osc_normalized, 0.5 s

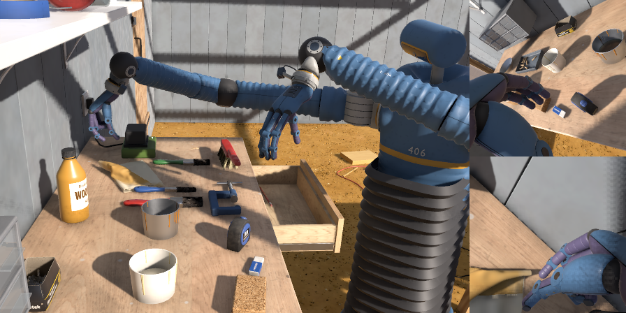R 789 -774 276, -14 15 -98, 67 -71 -21, 15, tips 16 20 144, 15 66 142, 6 34 81, -9 31 70. L 741 -139 387, 0 0 -100, -100 0 0, 116, tips 15 27 139, 23 -111 142, 6 -111 142, -10 -112 137. Camera 1623 431 742, -73 -59 -35, -64 77 3

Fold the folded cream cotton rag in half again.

[-0.016, -0.034, -0.225, -0.139, -0.093, -0.287, 0.57, 0.002, -0.050, -0.007, 0.000, 0.044, 0.000, 0.000, 0.000, 0.000, 0.000, 0.000, 0.000, 0.000, -0.002, -0.006, 0.000, 0.000, -0.001, -1.00, 0.000, 0.000, 0.000, 0.000, 0.000, 0.000, 0.000, 0.000, 0.000, 0.000, 0.000, 0.000]
